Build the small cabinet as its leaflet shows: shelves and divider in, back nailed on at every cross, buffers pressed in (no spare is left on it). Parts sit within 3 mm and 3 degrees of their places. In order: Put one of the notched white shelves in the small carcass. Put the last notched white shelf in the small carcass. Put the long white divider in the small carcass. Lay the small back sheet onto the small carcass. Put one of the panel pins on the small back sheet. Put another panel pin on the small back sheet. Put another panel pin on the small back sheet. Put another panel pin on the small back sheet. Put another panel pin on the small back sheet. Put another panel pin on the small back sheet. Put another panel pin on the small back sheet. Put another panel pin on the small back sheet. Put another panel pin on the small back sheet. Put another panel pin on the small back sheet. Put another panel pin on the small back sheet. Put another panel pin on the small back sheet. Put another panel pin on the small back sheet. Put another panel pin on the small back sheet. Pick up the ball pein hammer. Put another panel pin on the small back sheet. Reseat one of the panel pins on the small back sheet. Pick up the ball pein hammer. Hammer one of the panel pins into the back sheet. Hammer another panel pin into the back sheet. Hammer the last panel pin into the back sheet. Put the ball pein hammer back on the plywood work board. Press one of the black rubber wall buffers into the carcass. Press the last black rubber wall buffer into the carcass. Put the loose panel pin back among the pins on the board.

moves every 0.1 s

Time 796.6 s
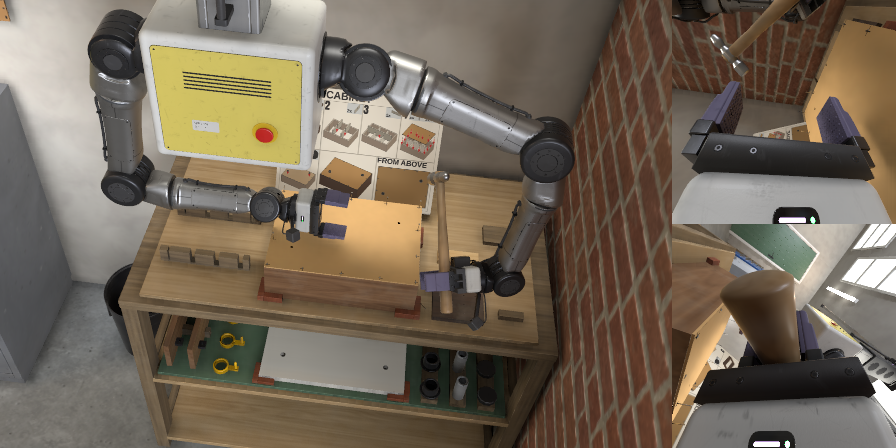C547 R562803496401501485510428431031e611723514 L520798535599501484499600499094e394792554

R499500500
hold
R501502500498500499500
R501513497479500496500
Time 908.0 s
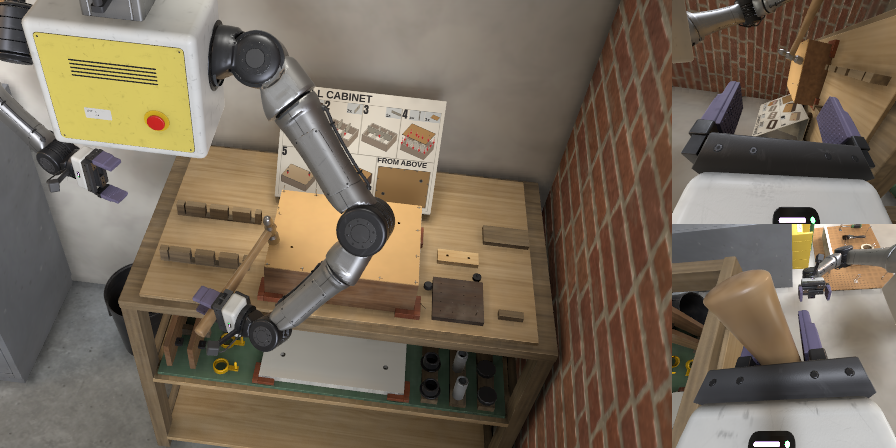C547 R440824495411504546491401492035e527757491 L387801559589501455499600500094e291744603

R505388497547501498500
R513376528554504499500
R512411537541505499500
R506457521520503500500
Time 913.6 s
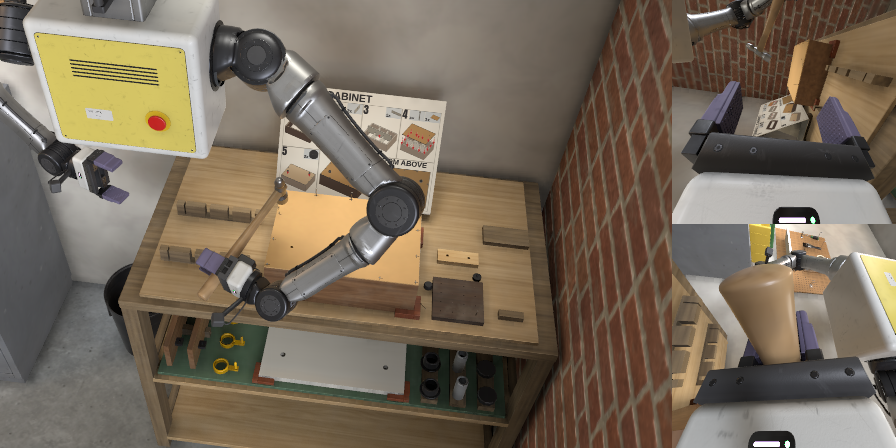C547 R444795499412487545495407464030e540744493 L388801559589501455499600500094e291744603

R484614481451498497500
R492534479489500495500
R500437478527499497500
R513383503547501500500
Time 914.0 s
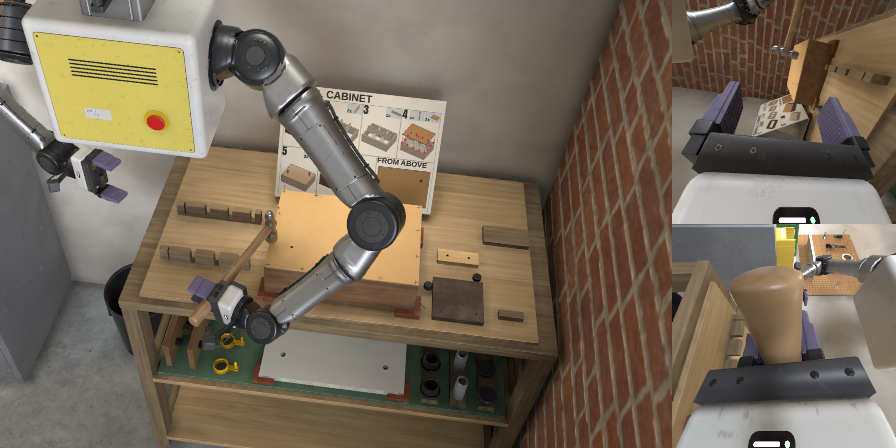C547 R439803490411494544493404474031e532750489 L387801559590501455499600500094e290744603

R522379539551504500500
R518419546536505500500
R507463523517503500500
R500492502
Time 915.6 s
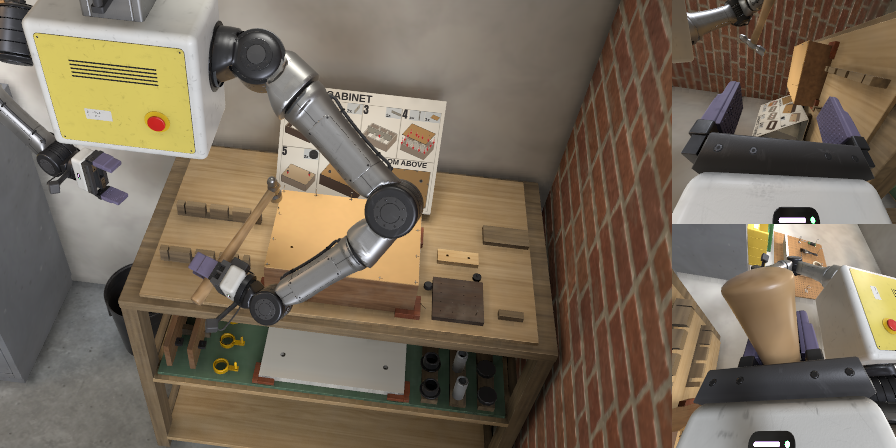C547 R442786497412484544492413452031e539742490 L387801558590501455499600499094e290744603

R513444537527504501500
R504480512
hold
hold
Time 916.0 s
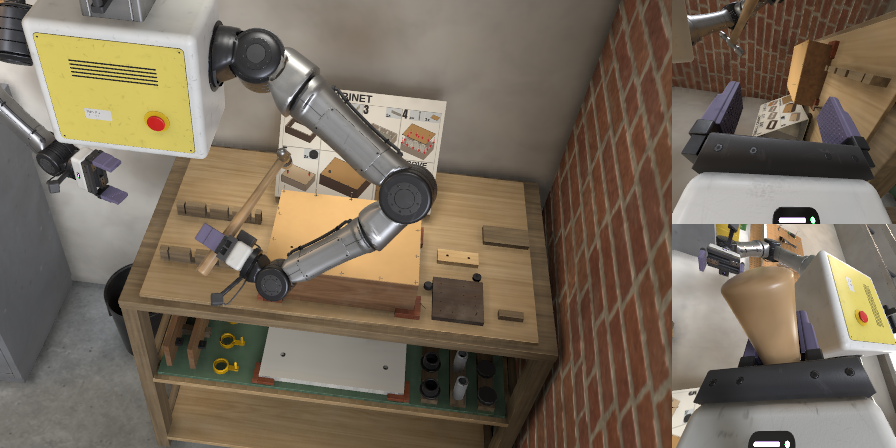C547 R444777502413476544493419441031e545736494 L387801559590501455499600500094e290744603

R495542494481496498500
R488586484459494498500
R484616478445496500500
R485605478452499498500
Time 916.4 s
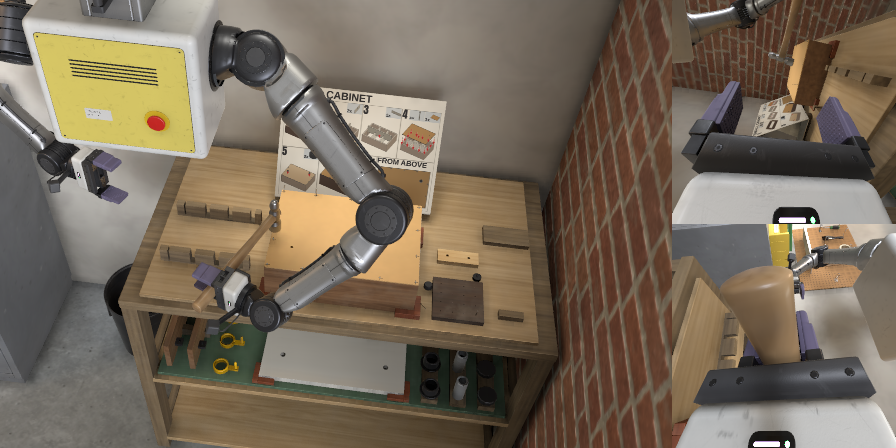C547 R440806497411496545499401488031e535749493 L387801559589501455499600500094e291744603

R494524476492499496500
R499442480528500495500
R494434522539508488500
R483474578536518478500
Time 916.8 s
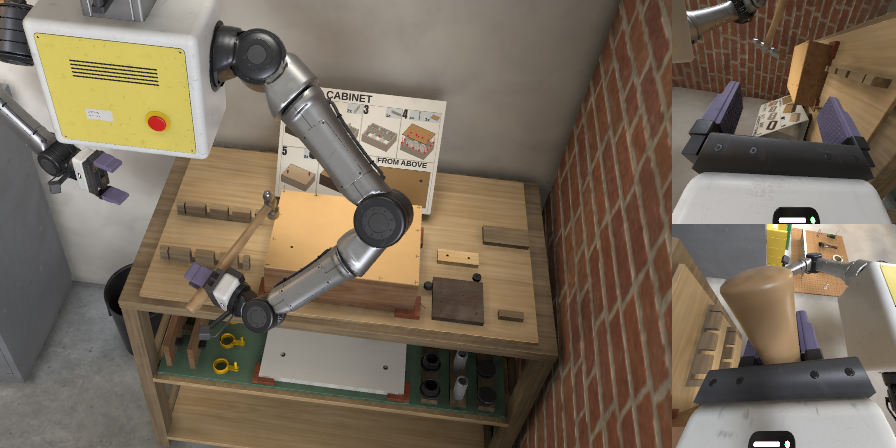C547 R437801499414497552483407467030e534746488 L388801558589500455499600499094e290744603

R474503612531524473500
R475506607527524474500
R487504566517517483500
R497501526508508492500
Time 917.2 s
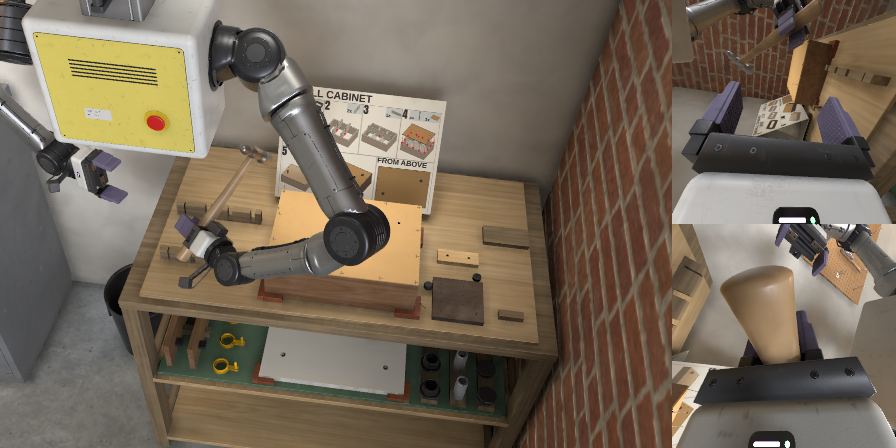C547 R429803533431501572449429451030e522752481 L387801559590501455499600500094e290744603

hold
hold
R499512499486500514500
R499525498470500530500
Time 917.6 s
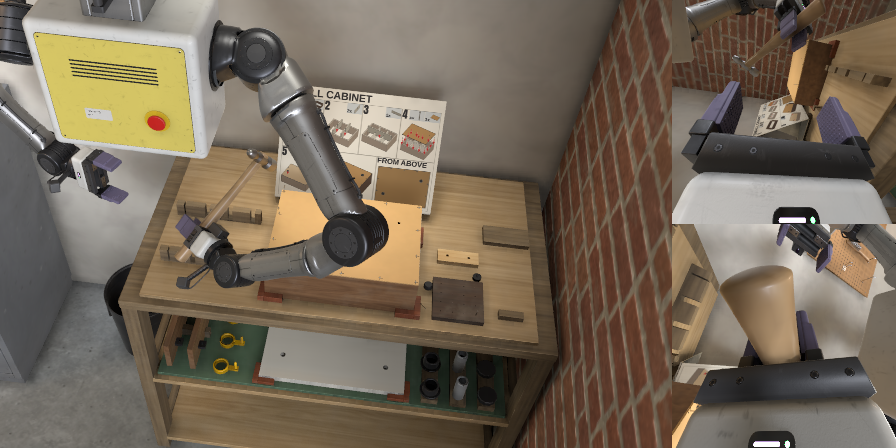C547 R429804533431500573454423456030e521753482 L387801559590501455499600500094e291744603

R499534497461499540500
R499531496466499534500
R498507496494499504500
R498479496521500476500
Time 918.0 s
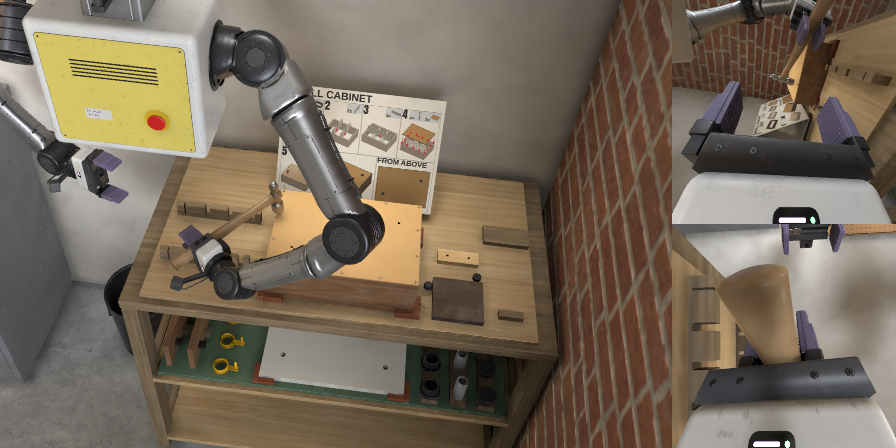C547 R429813532431501572485402487031e521761490 L387801559590501455499600500094e290744603

R501450503535500462500e506465469
R503436513537500461500
R504454513524500475500
hold
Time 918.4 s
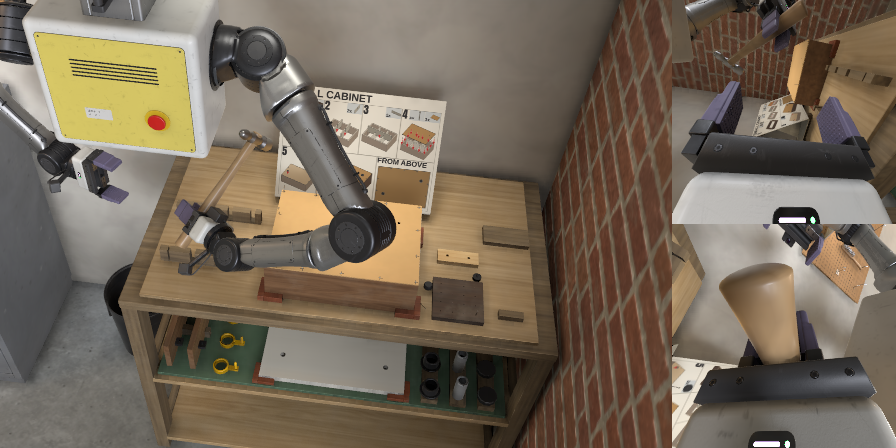C547 R429794535431501572447430451030e524747479 L387801559590501455499600500094e291744603

R500498500502500499500
R499500500
hold
R500504500498500501500
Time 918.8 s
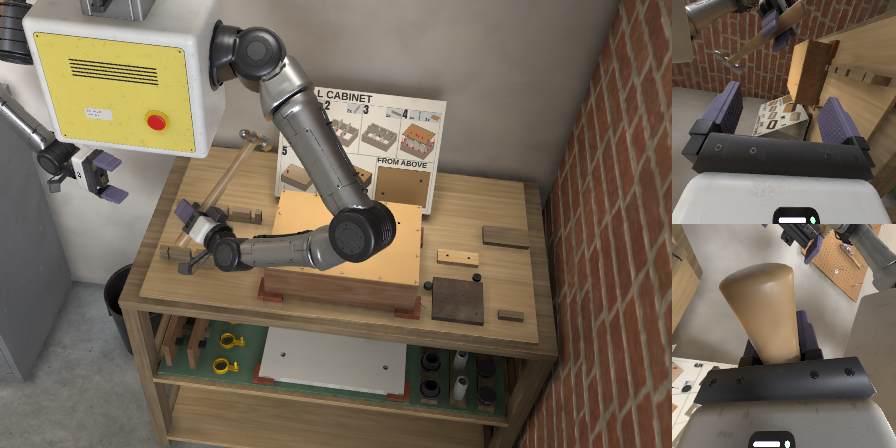C547 R429794535431501572448430451030e524748479 L387801559590501455499600500094e291744603

R498525498486500514500
R497549496472500529500
R496566495462500538500
R497560494465499534500
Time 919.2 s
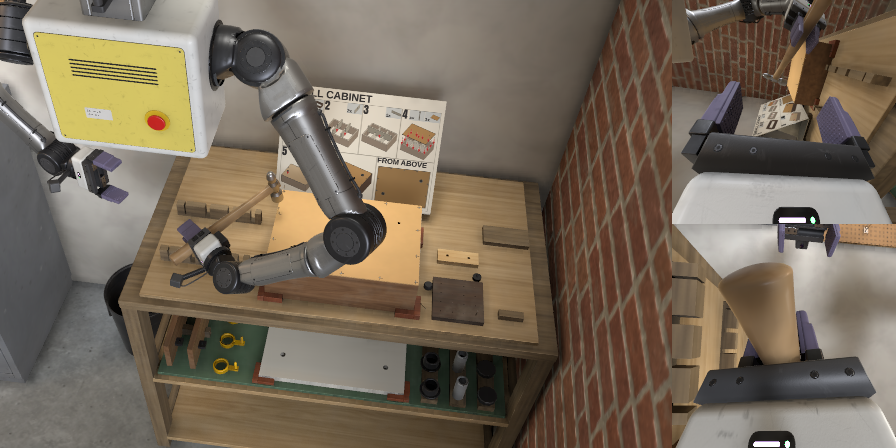C547 R428814534431499573489401489031e521759489 L387801559590501455499600500094e291744603

R498514492494499505500
R500458492522500478500
R505405505542504475500e520457471
R509381520550505483500
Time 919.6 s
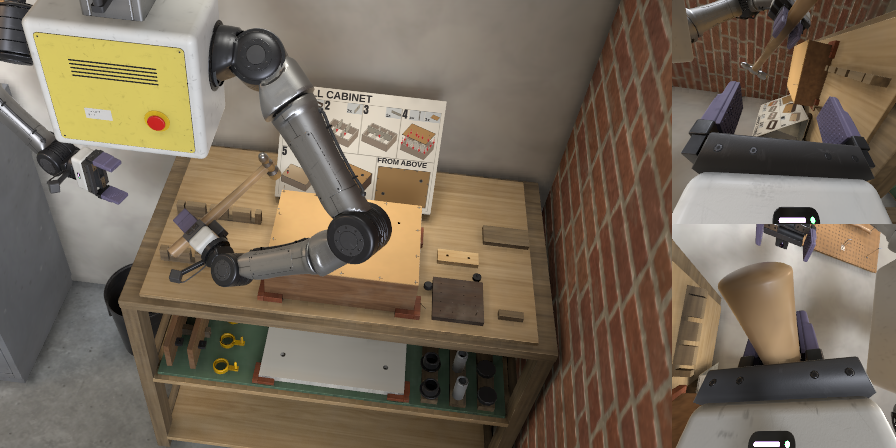C547 R428800533431494572471411465031e523754485 L387801559590501455499600500094e291744603

R508413520536504492500
R504463509515502497500
hold
hold
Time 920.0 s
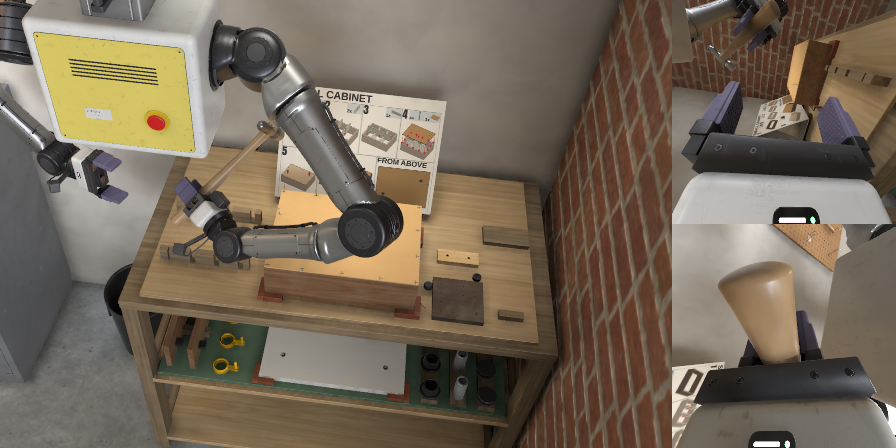C547 R430778537433476570464428441030e528748484 L387801559590501455499600500094e291744603

R498546495482497506500
R496594489461494513500
R494627486448495519500
R494615489453498514500
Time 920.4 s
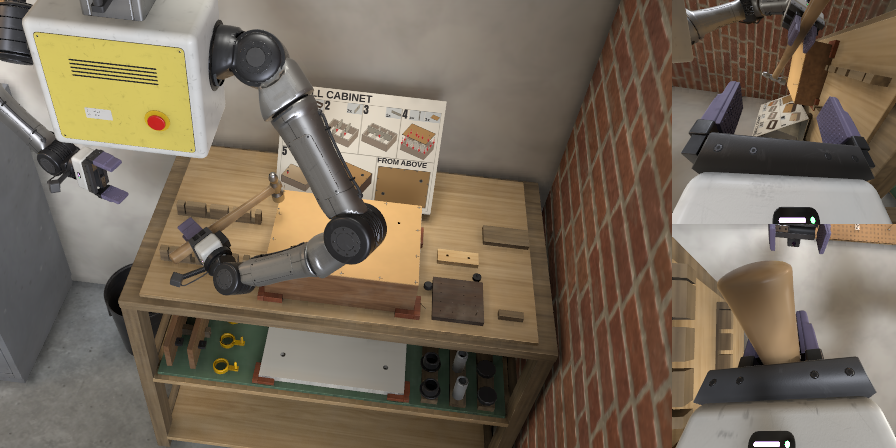C547 R429815533432499573489401488031e522760489 L387801559590501455499600500094e291744603

R496528488490499498500
R499432488527500486500
R507382503546502482500
R513385524549505482500
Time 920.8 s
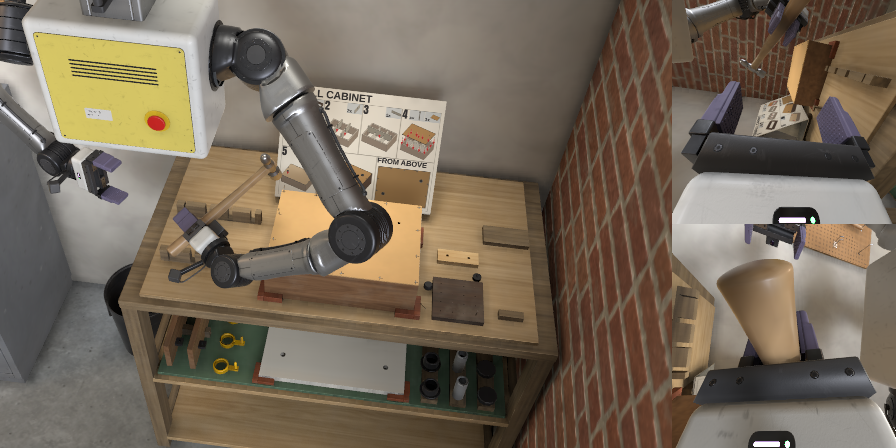C547 R429791533432485572470416455030e524754485 L387801558590501455499600499094e291744603

R510427525533505488500
R504470511
hold
hold
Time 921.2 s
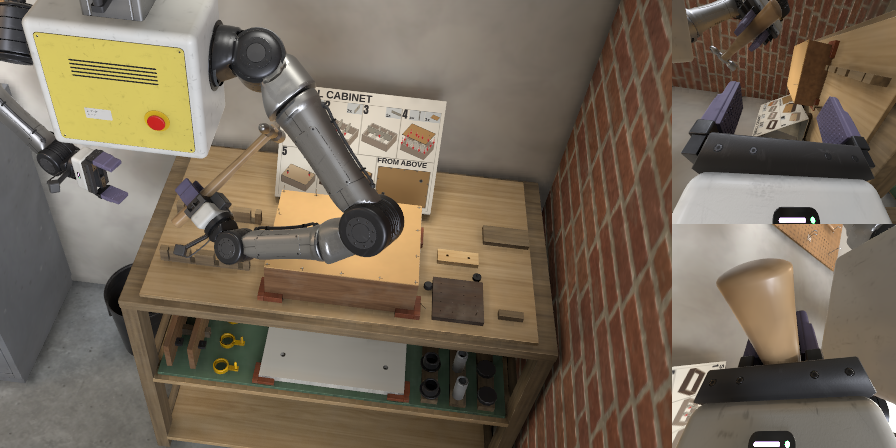C547 R431778537433475570464428441030e529749484 L387801559590501455499600500094e291744603

R497546497482497505500
R495594491461494512500
R493626487447495519500
R494613487454498514500
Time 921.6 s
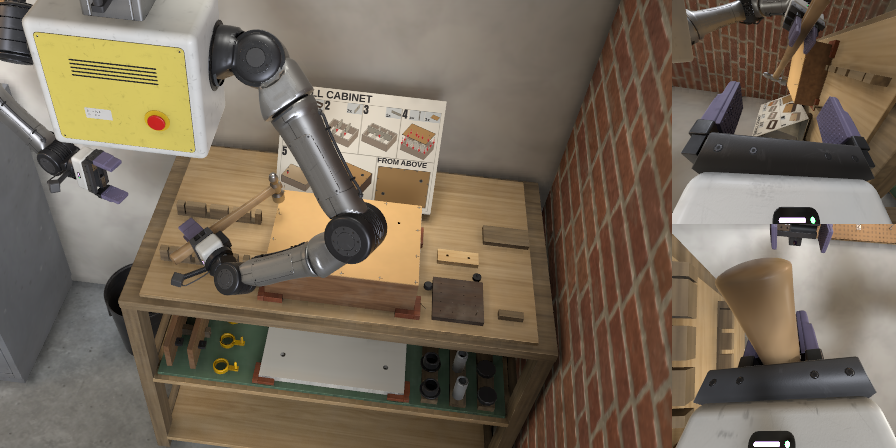C547 R429816534432499573489401489031e522760489 L387801559590501455499600500094e291744603

R496527485491500499500
R500432485527500486500
R508381502546502482500
R514382525549505481500
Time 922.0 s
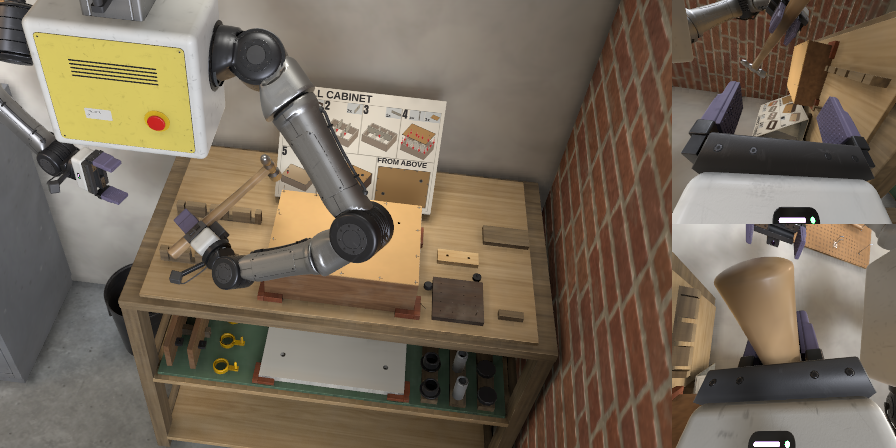C547 R430791532432485572470416455031e524754485 L387801558590501455499600499094e291744603

R510425526533505488500
R504469512
R500495500503501499500
hold
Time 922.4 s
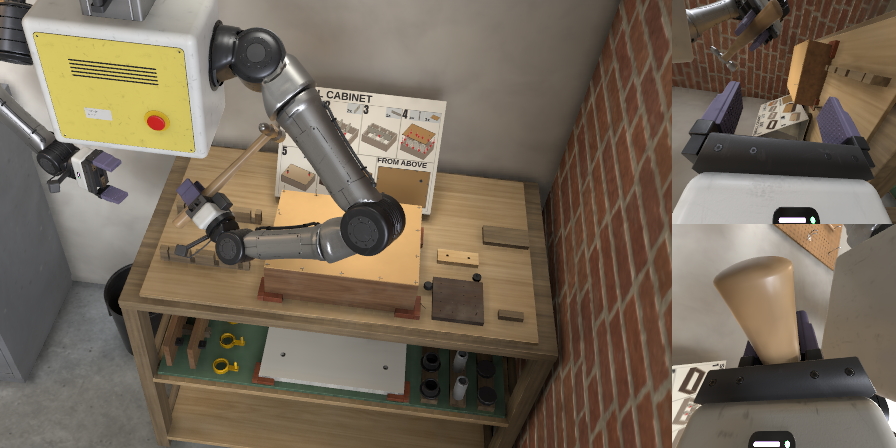C547 R432778537433475570464428441030e529748485 L387801559590501455499600500094e291744603

hold
R499547495481496505500
R498595489461494513500
R494626487448496519500
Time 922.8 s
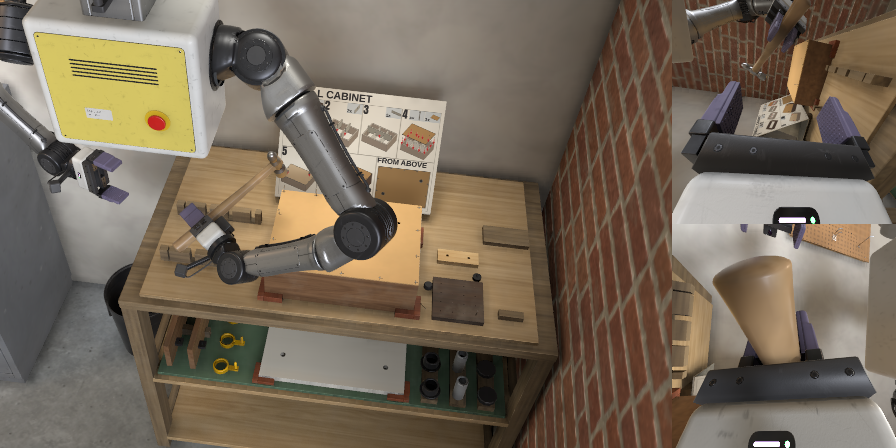C547 R431803534432490573481407470030e526754487 L387801559590501455499600500094e291744603

R491613488453498514500
R492526485490499499500
R497431485527500487500
R509381503546502482500
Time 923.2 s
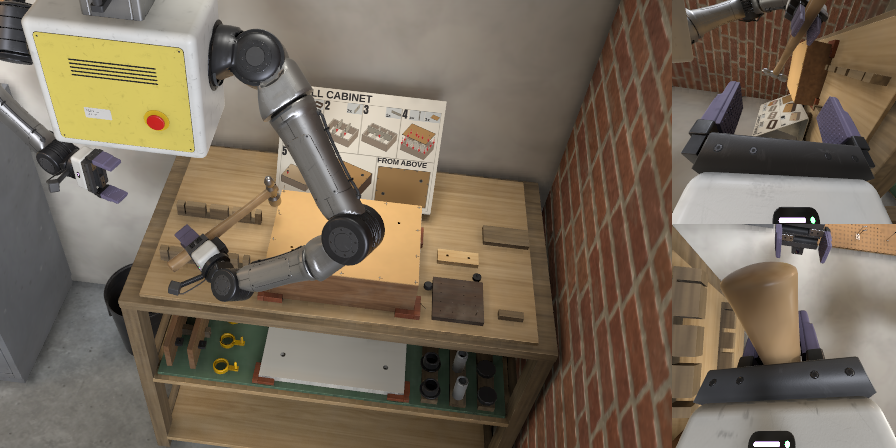C547 R428804529431493572478407470030e521759487 L387801559590501455499600500094e291744603

R518385527549506481500
R515427528533505488500
R506469512
hold
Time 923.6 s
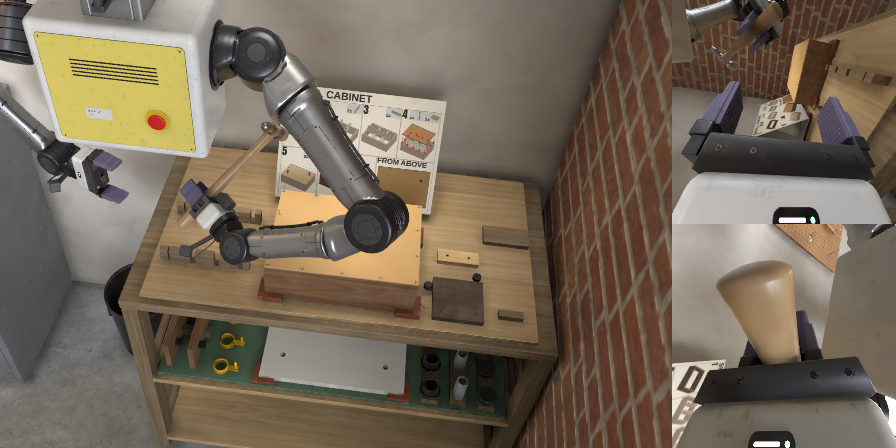C547 R433779537433476570464428441030e531748486 L387801559590501455499600500094e291744603

hold
R495547495482497505500
R491595488462494512500
R489627485448495518500
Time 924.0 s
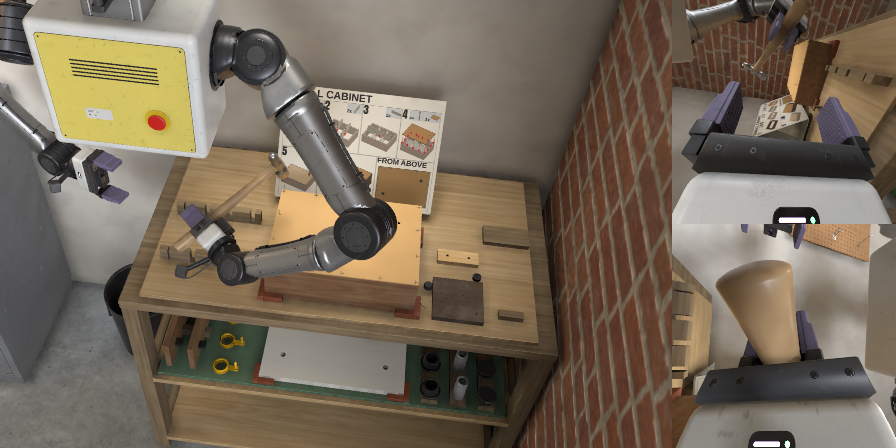C547 R431803534432490573481407470030e526755488 L387801559590501455499600500094e291744603

R490615488453498514500
R493528487490500499500
R497432486527500487500
R508381502546502482500
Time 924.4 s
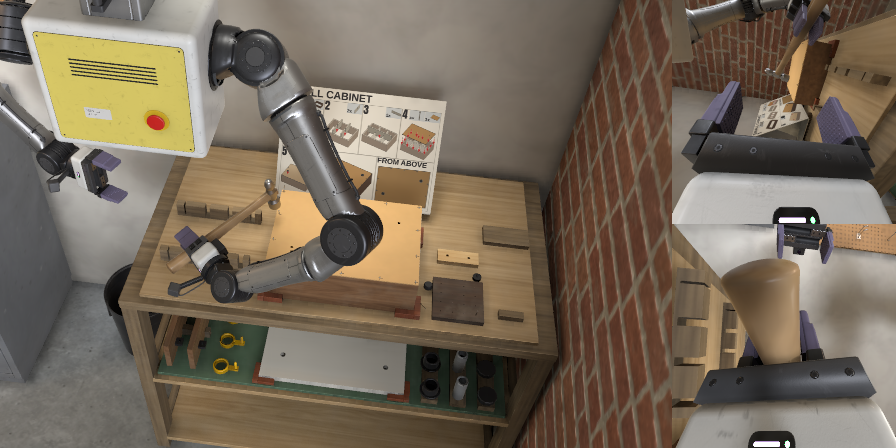C547 R428805529431493572478407470030e520759488 L387801559590501455499600500094e291744603

R518383525549505481500
R515425526533505487500
R506468511
hold
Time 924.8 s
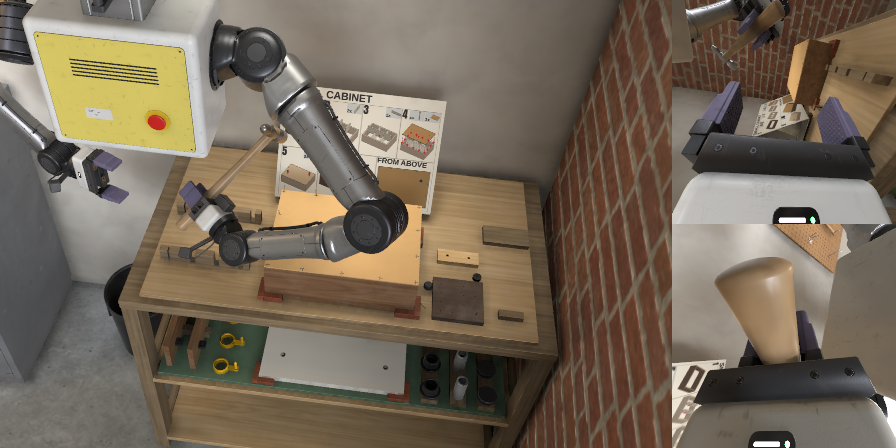C547 R433780536433477570463429441030e530748485 L387801559590501455499600500094e291744603

hold
R497547497482497505500
R493595492461494513500
R489626488448495519500
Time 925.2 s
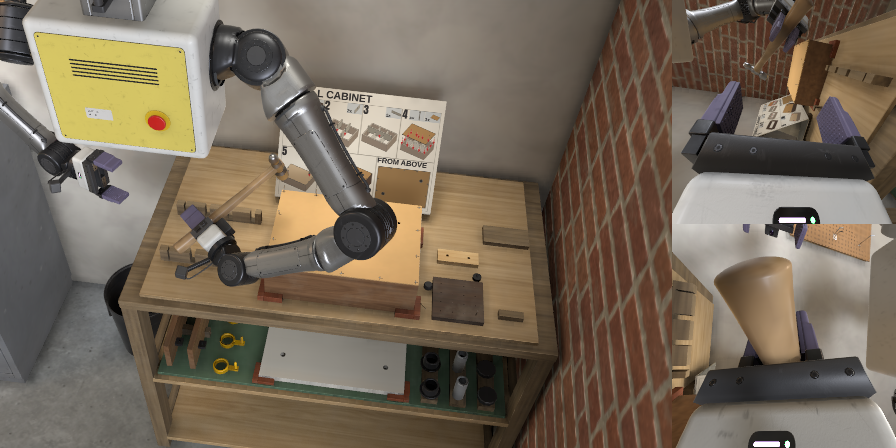C547 R431804534432490573482406470030e526755488 L387801559590501455499600500094e291744603

R489613487454498514500
R492527485490500498500
R495431485527500486500
R507380502546502482500
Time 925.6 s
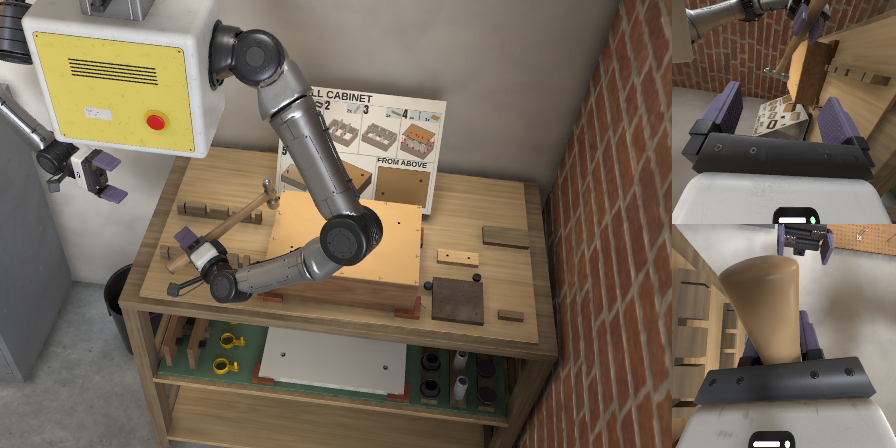C547 R428805529431493572478407470030e520759488 L387801559590501455499600500094e291744603

R517382526549505481500
R515425526532505488500
R506469512514502496500
hold
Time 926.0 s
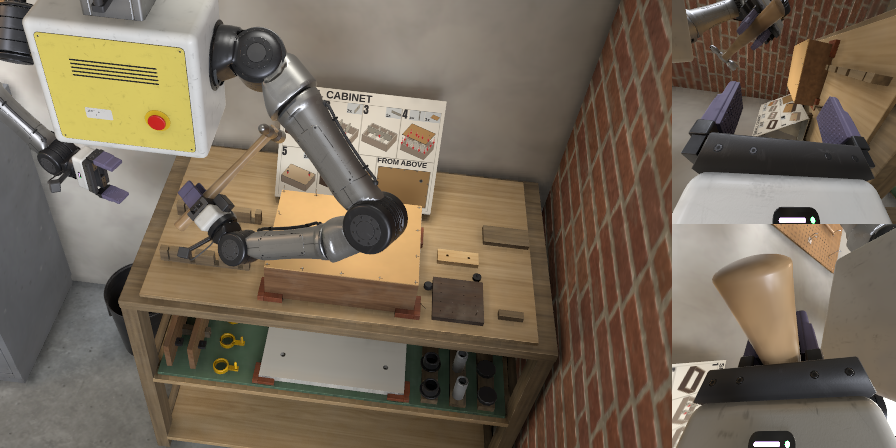C547 R432779536433476570464428440030e530748485 L387801559590501455499600500094e291744603

hold
R498547497481497505500
R495594492461494512500
R491625488447496519500
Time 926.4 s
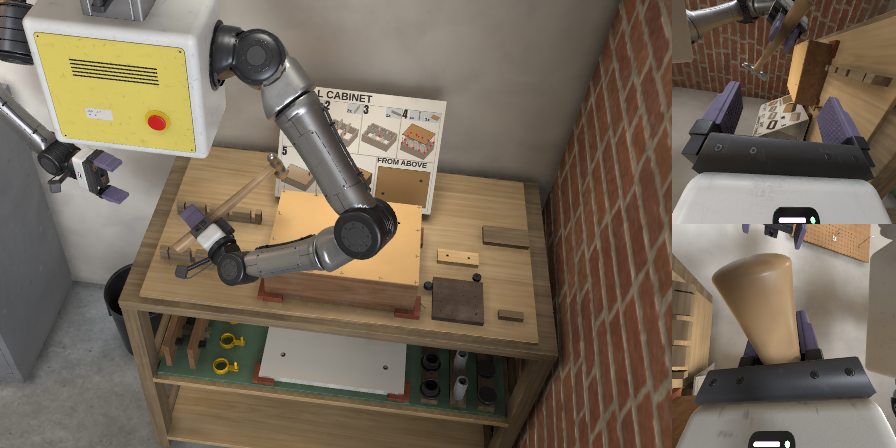C547 R431804534432490572481407470030e526755488 L387801559590501455499600500094e291744603

R489612489453499515500
R491526486490500499500
R496431486527500486500
R510381503546502482500
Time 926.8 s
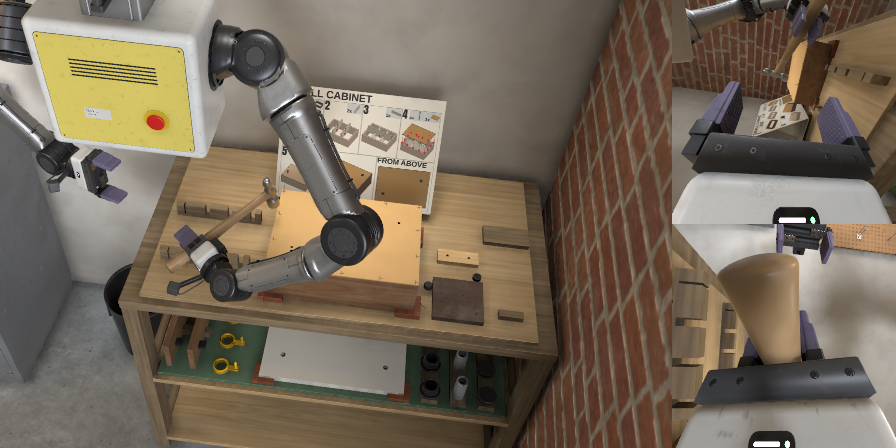C547 R427811530432497573481404478031e520759488 L387801559590501455499600500094e291744603

R521383526549505482500
R517425527532504488500
R506469512513502496500
R500495500503501500500
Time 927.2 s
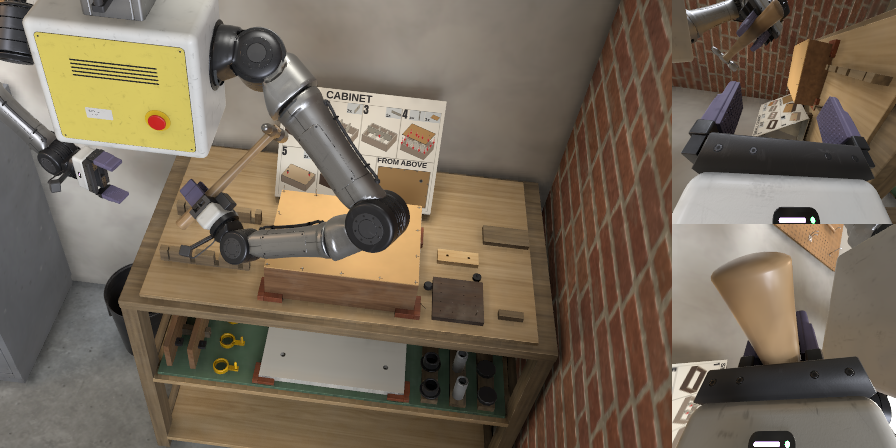C547 R433779537433476570465427441030e531748486 L387801559590501455499600500094e291744603

hold
R500508500498499499500
R499546497481497505500
R496590492462494512500
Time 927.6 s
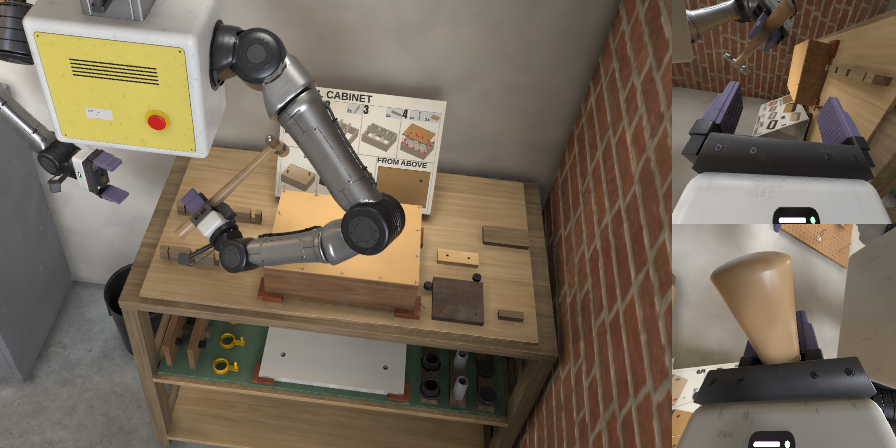C547 R433791536433483572473415455030e529750487 L388801559590501455499600500094e291744603

R492622489450495517500
R490615488454498514500
R490528484490500499500
R494431483527500487500
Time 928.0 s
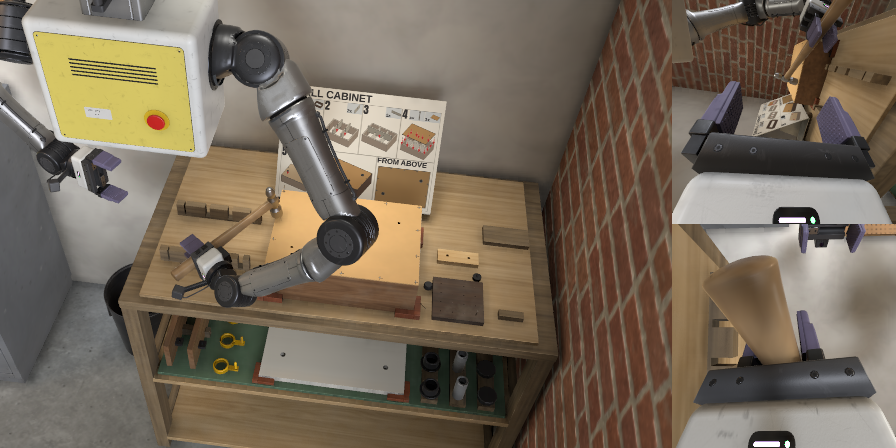C547 R428817531431501573484402486031e519764491 L387800559590501455499600500094e291744603

R510381501546502482500
R523383525548506481500
R519425526532505488500
R508468511
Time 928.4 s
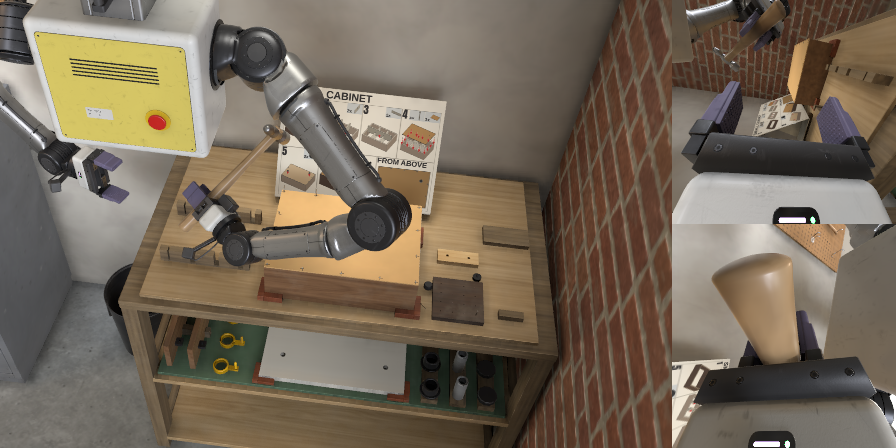C547 R435780537432478570464427442030e532747487 L388801559590501456499600500094e291744603

R500495500
hold
R499507500498499499500
R496546495482497505500
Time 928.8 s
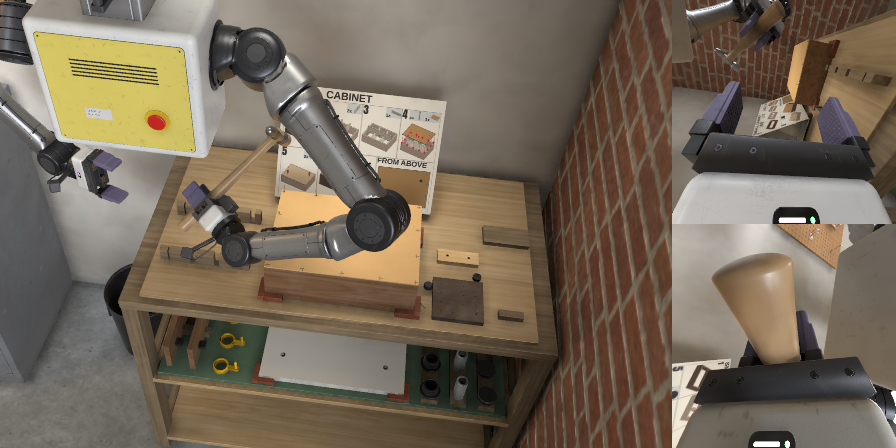C547 R435781536433477571467424444030e532748487 L387801559590501455499600500094e291744603

R490591489463495512500
R486622486449495518500
R485614487453498515500
R488527485490500499500
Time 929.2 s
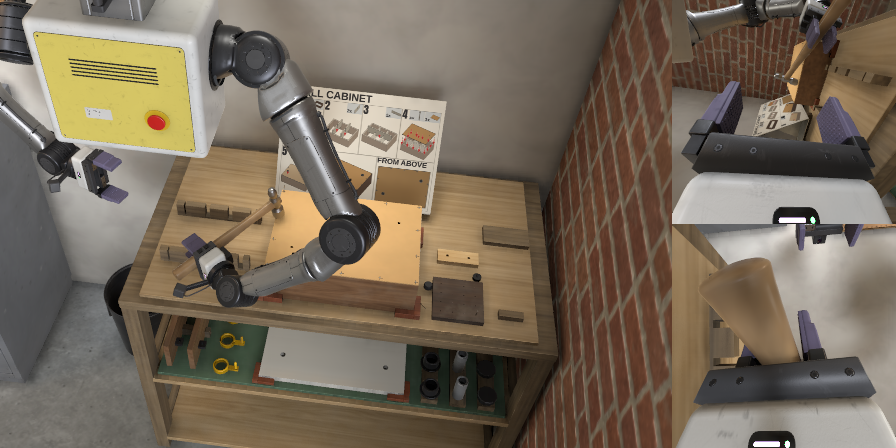C547 R429825532432504573489401496036e519764493 L387801559590501455499600500094e291744603

R492431484528500486500
R512382504544502484500
R529384531546506483500
R525425532531505489500
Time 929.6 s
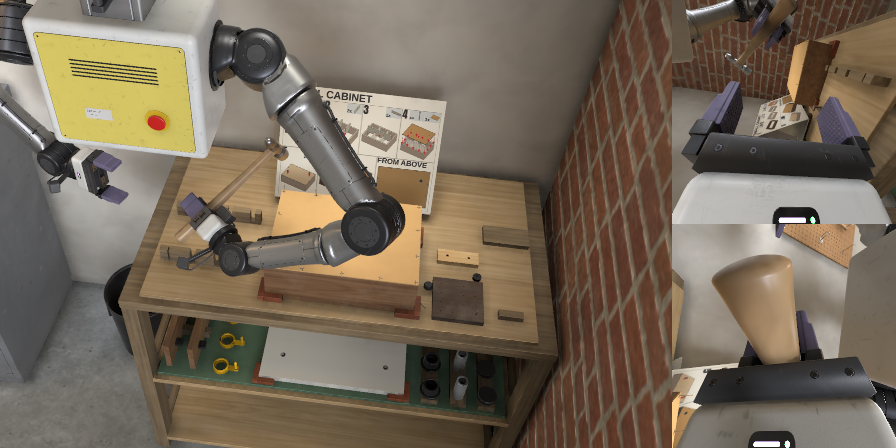C547 R435783536433479571467423446030e529750487 L388801559590501456499600500094e291744603

R510469513514502495500
R500495500
hold
R499507500498499499500
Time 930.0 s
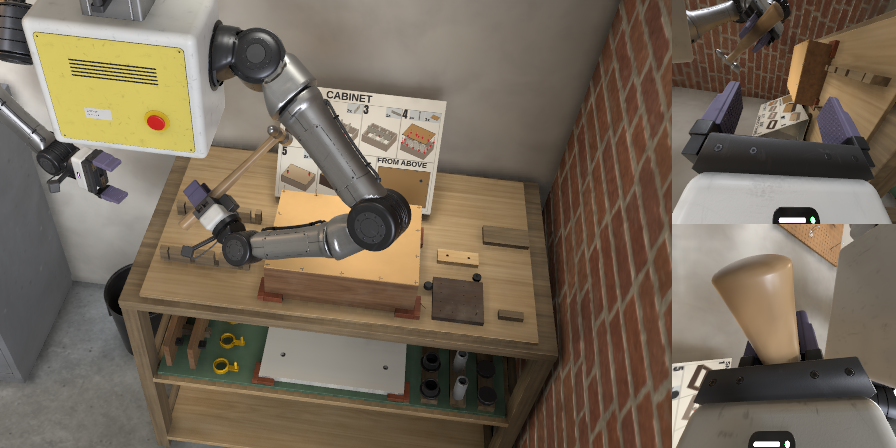C547 R435780537434475571467425443030e532748487 L387801559590501455499600500094e291744603

R495546494481497505500
R488591487463494512500
R483622484450495518500
R483613485454498515500
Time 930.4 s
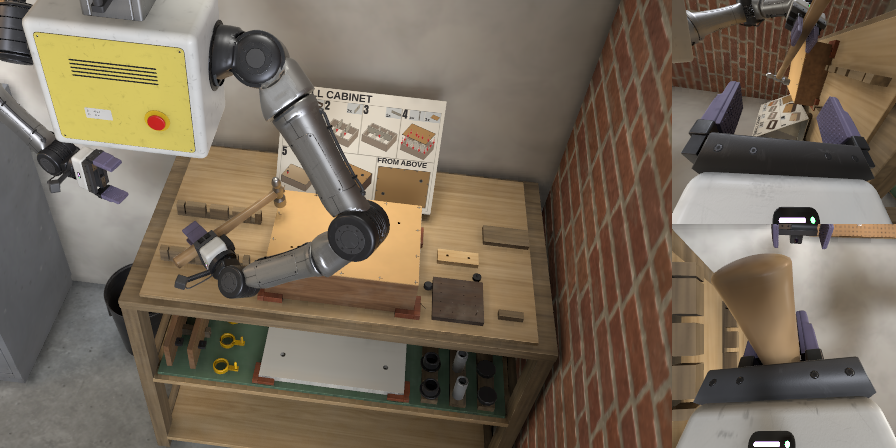C547 R430817533432499573492401491031e523760491 L387801559590501455499600500094e291744603

R486526482490500499500
R493431480526500487500
R513380504545503482500
R531381534548506482500
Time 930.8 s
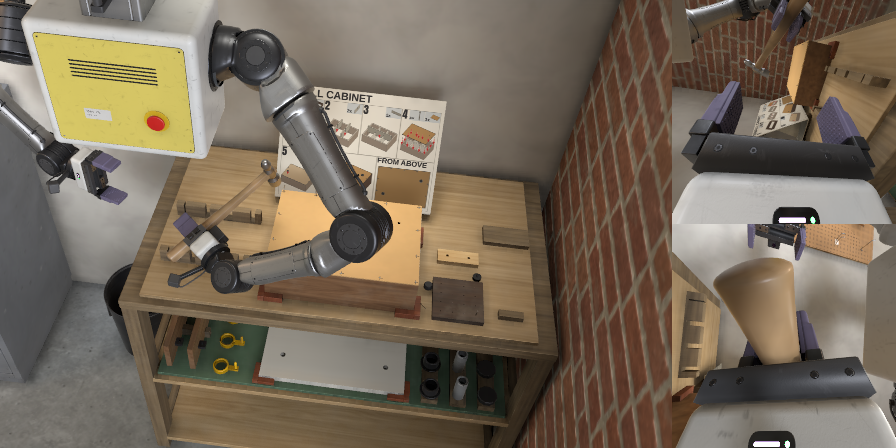C547 R429798528432490573477409465031e524755486 L387801558589501455499600499094e291744603

R526423535533505488500
R511468515
hold
hold
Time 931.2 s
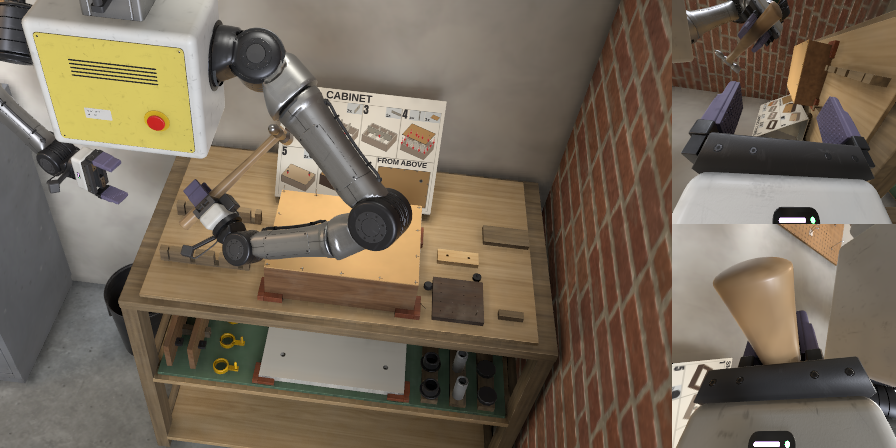C547 R435779537434475571467424443030e533747487 L387801559590501455499600500094e291744603

R495547495482496505500
R488595488462493512500
R483626484448495519500
R482613485453498514500
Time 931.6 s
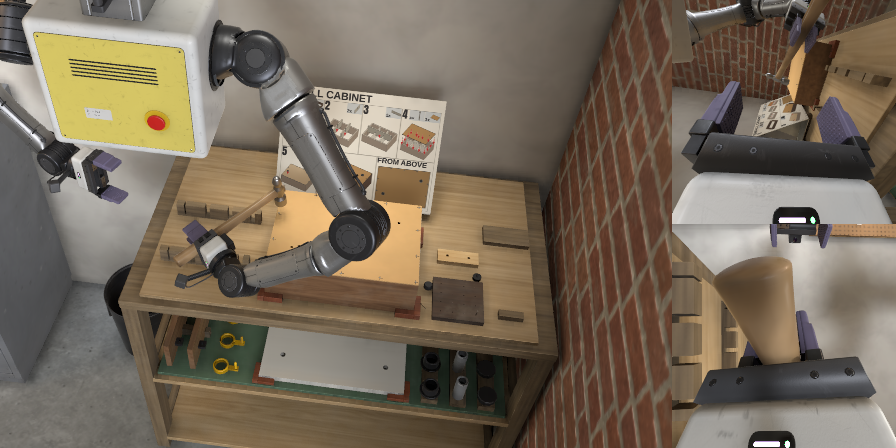C547 R431810533432495573488402482030e524760491 L387801559590501455499600500094e291744603

R487527482490500499500
R493431481526500488500
R514379503545502483500
R532381532547506482500
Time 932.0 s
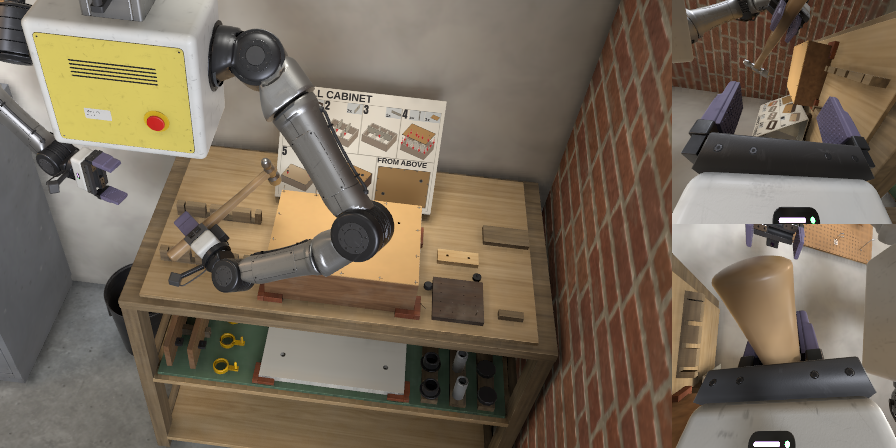C547 R431792531432485572473414457030e525754486 L387801558590501455499600499094e291744603

R527423533532505489500
R511468514
R500495501503501500500
hold
